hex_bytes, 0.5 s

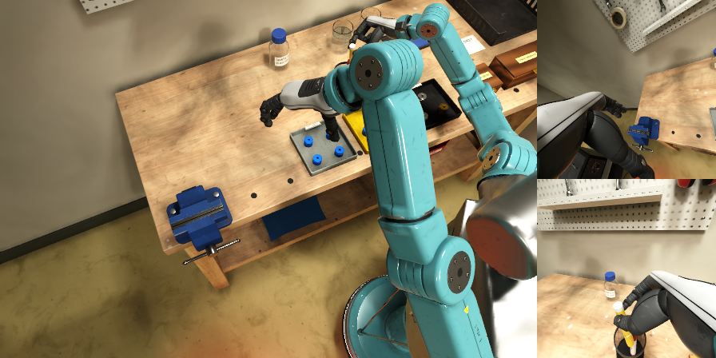R 224 825 841, -64 74 -22, -34 -2 94, 4, tips 15 33 124, 16 59 126, 7 45 63. L 42 556 385, 0 100 0, 93 0 -37, 96, tips 15 12 123, 21 -106 124, 4 -106 125. Camera 1919, -3 89 45, 100 3 0

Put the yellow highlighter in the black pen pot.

6B683185E4D887AB4CFFF800800800800800800800800800801800800800800800000800800800800800800800800800
